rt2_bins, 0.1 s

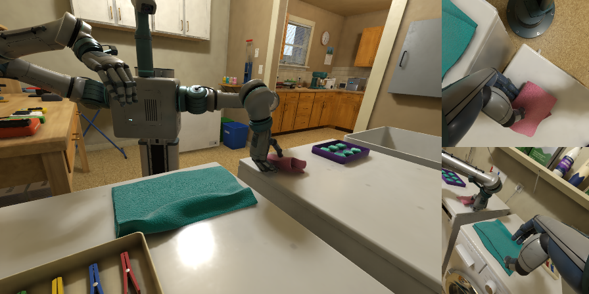R 389 41 203, 8 28 -96, 61 75 27, 36, tips 15 22 122, 21 73 123, 4 73 123, -13 74 120, -28 75 108. L 366 473 30, -20 80 -56, -12 55 83, 28, tips 15 -26 122, 21 -69 123, 4 -69 123, -12 -69 120, -28 -71 108. Camera 936 249 284, -93 8 -35, 6 100 5

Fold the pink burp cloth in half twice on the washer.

0 128 128 128 128 128 128 155 128 128 128 128 128 128 128 128 128 128 128 128 128 128 128 128 127 128 128 128 128 179 128 128 128 128 128 128 128 128 128 128 128 128 128 128 128
